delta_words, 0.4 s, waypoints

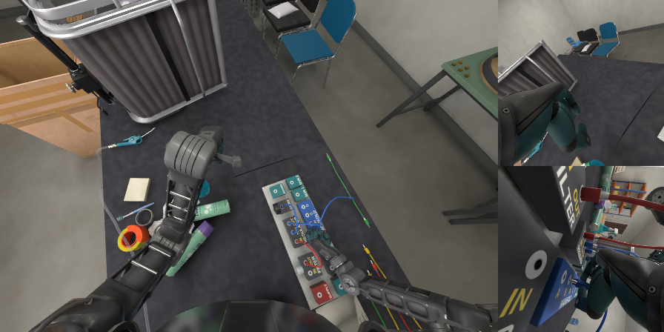R 315 825 12, 17 46 87, -98 0 19, 2, tips 15 35 106, 19 58 107, 7 45 62, -10 44 55. L -91 475 235, 0 100 0, 0 0 -100, 11, tips 18 -28 106, 18 -65 107, 6 -43 75, -10 -41 66. Base. Head 0 69. Camera 895, 0 93 36, 100 0 0

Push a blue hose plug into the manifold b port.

R right 3 down 1 near 9 tipaway 0 close 1t502510495i501492496m500500500r500500500 L right 0 open 1t500501500i500500500m500500500r500500500 B500500500
